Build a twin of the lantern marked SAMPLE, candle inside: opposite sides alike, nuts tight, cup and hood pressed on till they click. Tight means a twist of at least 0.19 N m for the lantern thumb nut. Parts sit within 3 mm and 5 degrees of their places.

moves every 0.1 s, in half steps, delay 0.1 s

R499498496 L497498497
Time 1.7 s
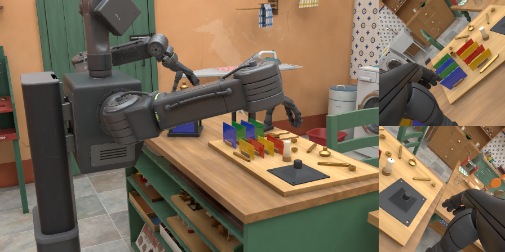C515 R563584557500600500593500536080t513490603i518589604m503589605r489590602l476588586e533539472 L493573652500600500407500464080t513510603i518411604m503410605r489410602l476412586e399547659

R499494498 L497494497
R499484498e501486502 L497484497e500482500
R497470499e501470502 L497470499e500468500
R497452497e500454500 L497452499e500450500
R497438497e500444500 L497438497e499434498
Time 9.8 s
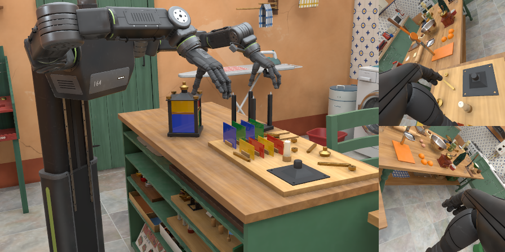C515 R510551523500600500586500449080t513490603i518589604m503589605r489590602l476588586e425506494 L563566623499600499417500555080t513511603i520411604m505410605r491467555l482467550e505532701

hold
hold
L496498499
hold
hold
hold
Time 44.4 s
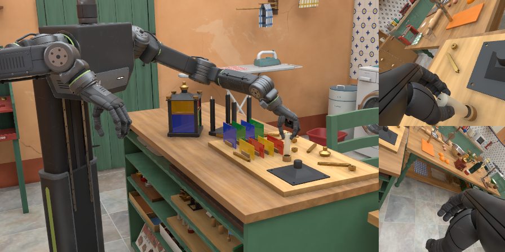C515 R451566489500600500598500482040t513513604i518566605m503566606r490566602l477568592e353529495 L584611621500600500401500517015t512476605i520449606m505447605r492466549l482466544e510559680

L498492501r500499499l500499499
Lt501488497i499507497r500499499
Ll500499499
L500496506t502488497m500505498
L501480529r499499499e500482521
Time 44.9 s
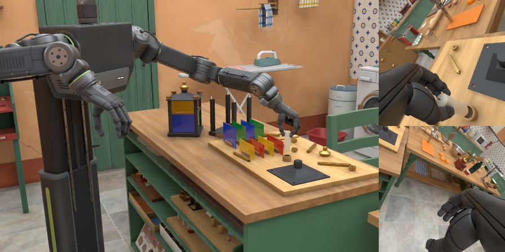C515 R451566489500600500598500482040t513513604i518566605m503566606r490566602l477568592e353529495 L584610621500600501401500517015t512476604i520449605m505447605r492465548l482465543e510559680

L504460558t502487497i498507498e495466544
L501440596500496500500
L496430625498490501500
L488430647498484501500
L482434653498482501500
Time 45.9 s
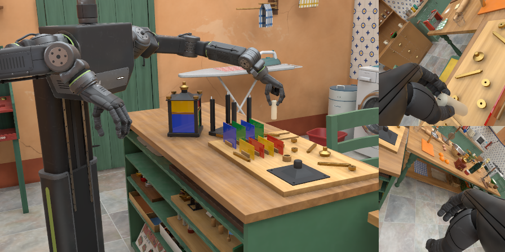C515 R451566489500600500598500482040t513513604i518566605m503566606r490566602l477568592e353529495 L579590667501600500400501500015t513476605i520449605m505447605r491464547l482465543e496536710

L443452649501478502500
L436458647499478503500e419388536
L426462643498478501500e414394528
L419464640498476501500
L411466636500476500500
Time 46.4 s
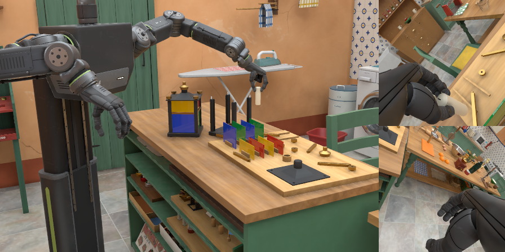C515 R451566489500600500598500482040t513513604i518566605m503566606r490566602l477568592e353529495 L566581700500600499401500484015t513476605i520449605m505447605r491464547l482465543e477509720

L404470634500476500500
L401480629500478500500
L406502612501482502500
L416528592501486502500
L441564559
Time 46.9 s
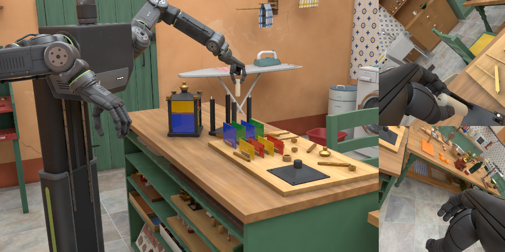C515 R451566489500600500598500482040t513513604i518566605m503566606r490566602l477568592e353529495 L549578722501600499404501471015t513476605i520449605m505447605r491464547l482465543e463497721

L468592531
L487610513
L497616505
L500608500
L501594497
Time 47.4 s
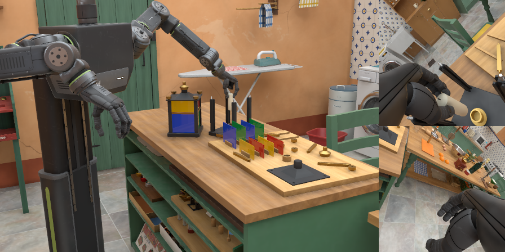C515 R451566489500600500598500482040t513513604i518566605m503566606r490566602l477568592e353529495 L543599728500600499405500468015t513476605i520449605m505447605r491464547l482465543e464507724

L501562497
L499532498
hold
hold
hold
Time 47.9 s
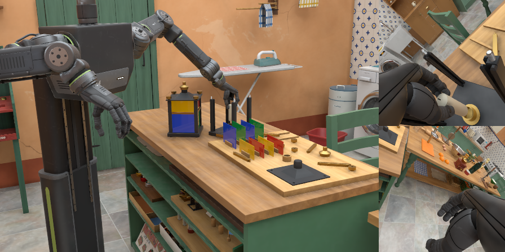C515 R451566489500600500598500482040t513513604i518566605m503566606r490566602l477568592e353529495 L544607728500600499405500468015t513476605i520449605m505447605r491464547l482465543e466513725

hold
L497508499
L497518499
L496522499
L496520499
L496518499
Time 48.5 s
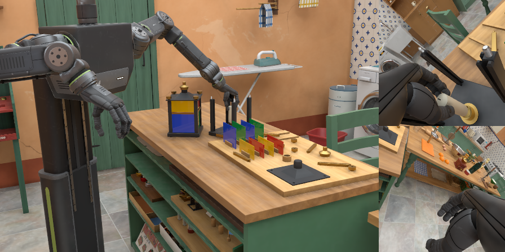C515 R451566489500600500598500482040t513513604i518566605m503566606r490566602l477568592e353529495 L544610728500600499405500468015t513476605i520449605m505447605r491464547l482465543e467514725

L497514499
L497512499
L498508501
L496506501
hold
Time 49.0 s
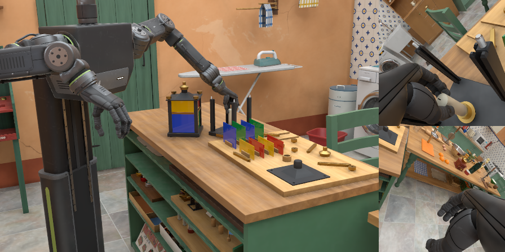C515 R451566489500600500598500482040t513513604i518566605m503566606r490566602l477568592e353529495 L543613727500600499405500468015t513476605i520449605m505447605r491464547l482465543e468517725

hold
hold
L497508499
L497516499
L499520498
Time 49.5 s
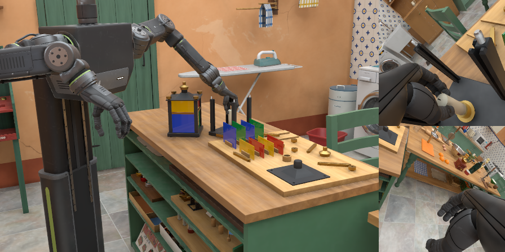C515 R451566489500600500598500482040t513513604i518566605m503566606r490566602l477568592e353529495 L543614728500600499405500468015t513476605i520449605m505447605r491464547l482465543e468517725

L499516498t501491498i499506498m500503499
Lt500497499i500502499m500501499
L498502501t500501500i500499500m500499500
Lt500501500i500498500m500499500
Lt500502500i500498500m500498500
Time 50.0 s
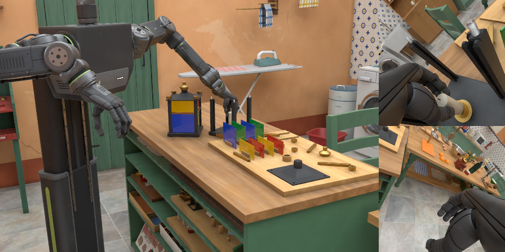C515 R451566489500600500598500482040t513513604i518566605m503566606r490566602l477568592e353529495 L543616727500600499405500468018t513477605i520448605m505446605r491464547l482465543e469519725

Lt500502500i500497500m500498500
Lt500505500i500493500m500494500r500501501l500500501
Lt500506500i500491500m500492501r500502503l500500502
Lr500501505l500501503
Lm500497500l501502505
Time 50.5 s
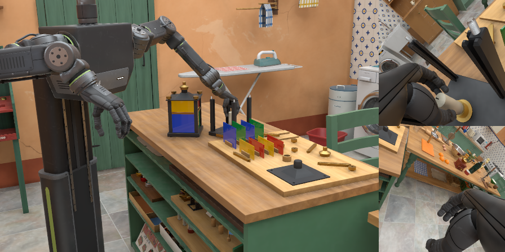C515 R451566489500600500598500482040t513513604i518566605m503566606r490566602l477568592e353529495 L543616727500600499405500468031t512483605i520440605m506439605r491466549l481465544e469519725

Lt500501500r500500502l500501503
Lr500500502
Ll500500501
L498498501r500500502
L498492501t500499500l501500501
L498468501r500500502l501500501
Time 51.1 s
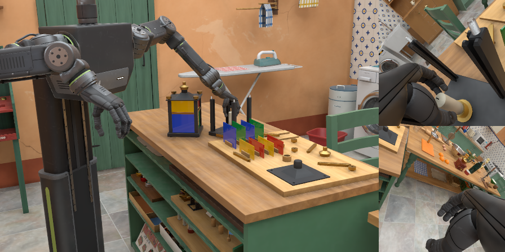C515 R451566489500600500598500482040t513513604i518566605m503566606r490566602l477568592e353529495 L543616727500600499405500468034t512485605i520438605m506437605r491466554l482467549e469519725

L501438497
L508404485
L517382467t500496500i500503500m500503500e473438496
L526380437t500495500i500505500m500505500e479448494
L534394409500500500500t500498499i500501500m499500500
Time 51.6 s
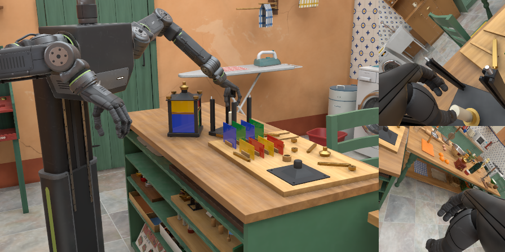C515 R451566489500600500598500482040t513513604i518566605m503566606r490566602l477568592e353529495 L546599723500600500405500468028t512481605i520440605m506440605r491466555l482467550e465509725

L540422382500498500500t501493498i500503499m500502499r500500499
L541452365t500499500i500501500m500502500r500501500
L540486357500498500500t500496500i500503500
L535518361500498500500t500494499i499504500m500503500r500500498l500500499
L528552371500498500500t500502500i499500500m500501500r500499500l500501501
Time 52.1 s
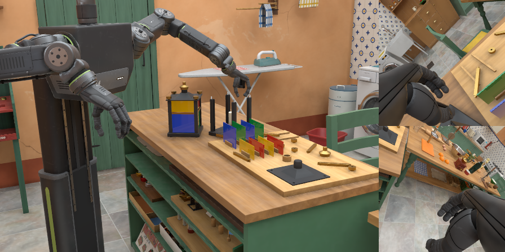C515 R451566489500600500598500482040t513513604i518566605m503566606r490566602l477568592e353529495 L554590698500600500406500467019t513475604i520444605m505443605r491467555l482467549e472513723

L520578384500498500500i500499500r500500501
L513588410t500505501m500499500
L507582437
L502558466
hold
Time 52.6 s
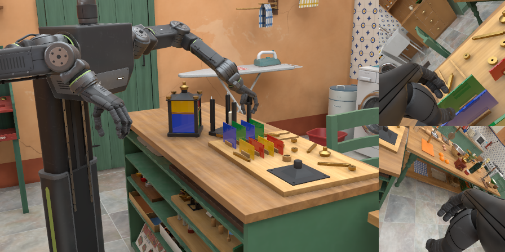C515 R451566489500600500598500482040t513513604i518566605m503566606r490566602l477568592e353529495 L557604681499600500406499466024t513479604i520443605m505442605r491467556l482468550e485524719

L496510495
hold
hold
hold
L496520499500498500500
L492538496500496500500t500496500i500502500m500502500
